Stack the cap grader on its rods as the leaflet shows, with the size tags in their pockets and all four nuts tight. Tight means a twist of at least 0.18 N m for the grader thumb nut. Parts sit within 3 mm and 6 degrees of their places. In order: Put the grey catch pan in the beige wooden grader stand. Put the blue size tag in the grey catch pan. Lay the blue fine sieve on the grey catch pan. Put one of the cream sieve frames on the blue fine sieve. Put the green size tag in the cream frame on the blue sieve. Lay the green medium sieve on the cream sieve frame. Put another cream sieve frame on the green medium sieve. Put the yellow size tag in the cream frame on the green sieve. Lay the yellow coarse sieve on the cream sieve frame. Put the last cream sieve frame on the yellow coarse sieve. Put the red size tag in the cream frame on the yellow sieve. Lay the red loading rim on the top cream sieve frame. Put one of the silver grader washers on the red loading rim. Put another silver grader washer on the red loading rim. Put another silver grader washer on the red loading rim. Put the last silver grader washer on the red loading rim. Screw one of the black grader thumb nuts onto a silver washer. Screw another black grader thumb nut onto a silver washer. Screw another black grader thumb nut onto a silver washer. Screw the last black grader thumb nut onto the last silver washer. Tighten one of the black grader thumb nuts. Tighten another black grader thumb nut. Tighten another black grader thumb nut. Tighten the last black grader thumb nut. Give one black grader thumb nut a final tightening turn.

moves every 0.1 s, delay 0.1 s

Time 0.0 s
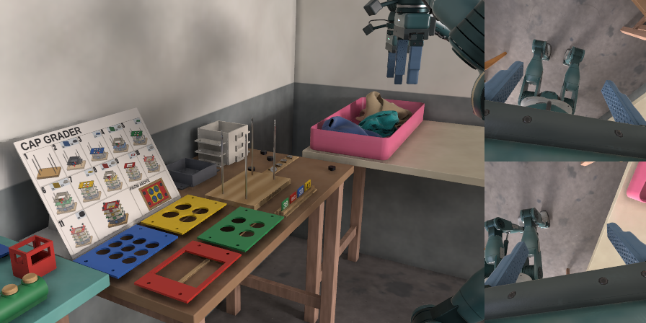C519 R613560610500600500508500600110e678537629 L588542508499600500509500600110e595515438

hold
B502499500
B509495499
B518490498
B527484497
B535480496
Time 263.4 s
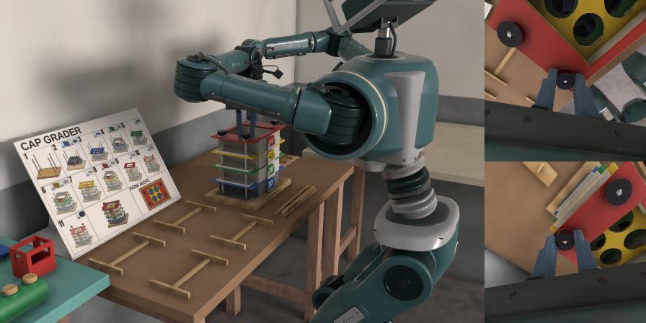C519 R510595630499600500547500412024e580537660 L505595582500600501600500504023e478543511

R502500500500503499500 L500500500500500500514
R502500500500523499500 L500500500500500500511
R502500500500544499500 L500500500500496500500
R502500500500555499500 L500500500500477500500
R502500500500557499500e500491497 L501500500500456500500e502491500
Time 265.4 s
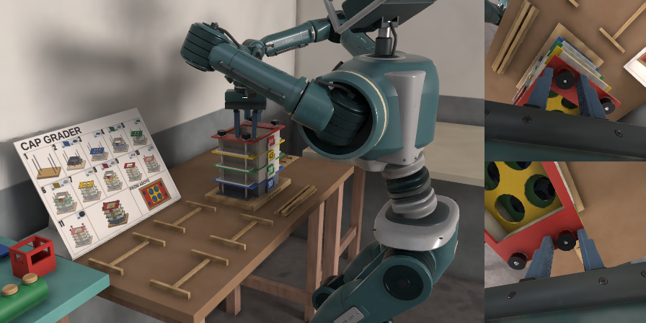C519 R510595631500600501420500560034e580525656 L505595580500600500400500496034e484526511

R500500500500442500500 L500500500500443500500
R501500500500442500500 L500500500500442500500
R500501500500442500500 L500500500500442500500
R500500500500443500500e500507502 L500500500500442500500e512483503
R500500501500443500500 L500500500500442500500
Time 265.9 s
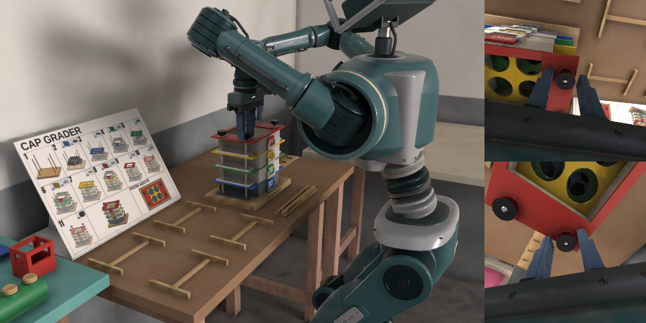C519 R510595631500600500408500461034e580531658 L506595581501600500453500412034e488519511

R500500500500442500500 L500500500500443500500
R500500500500442500500 L500500500500443500500
R500500500500442500500e500506502 L500500500500442500500
R500500500500442500500 L501499500500446500483
R500500500500442500500 L500499500500466500500
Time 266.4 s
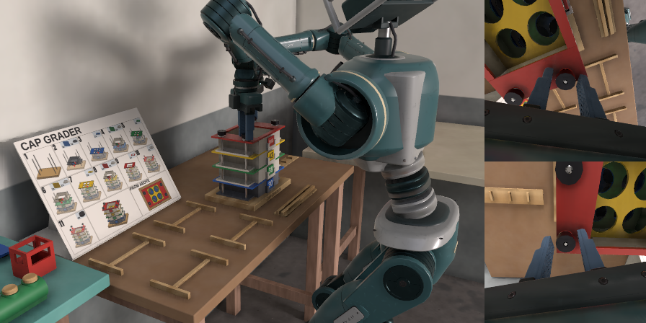C519 R510595631500600500498500400034e580535660 L506595582500600501560501420034e497509514

R500500500500442500500 L500500500500490500500
R499500500500443500500e499504501 L500501500500521500500
R499500500500443500500 L500500500500545500500
R500500500500442500500 L500501500500556500500e486515496
R501500500500442500500 L500501500500558500491
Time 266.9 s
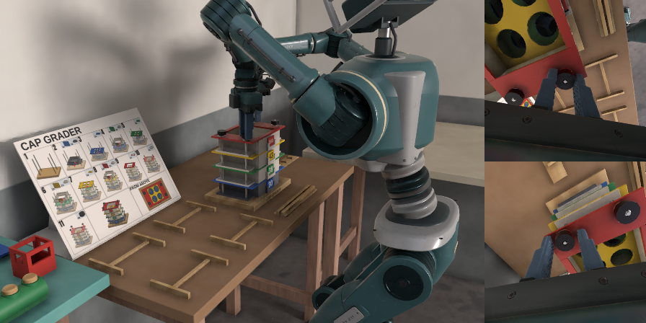C519 R510595631500600500579500439034e579538661 L506595581500600501533500406023e495510513

R500500500500442500500 L500501500500558500500
R500501500500442500500e499504501 L499501500500558500500
R500500500500442500500 L500501501500558500500
R500500500500443500500 L500501501500558500500
R500501500500442500500 L500501501500558500500
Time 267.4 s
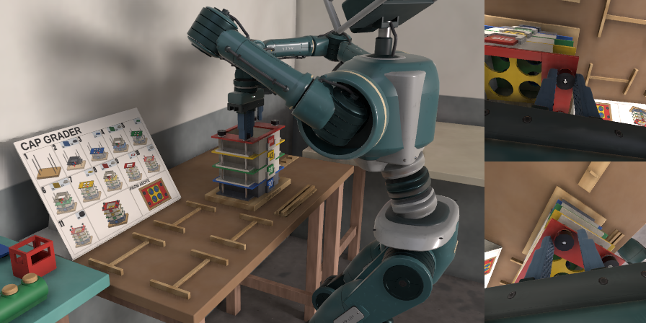C519 R511595631500600500592500538034e579541662 L506595580500600500435500424023e488519511

R500500501500442500500e499503500 L499501501500558500500e492514499
R500500500500442500500 L500501501500558500500
R499500500500446500483 L500501501500557500500
R500501500500466499500 L500501501500557500500
R500500501500491500500 L500501501500558500500e495512500
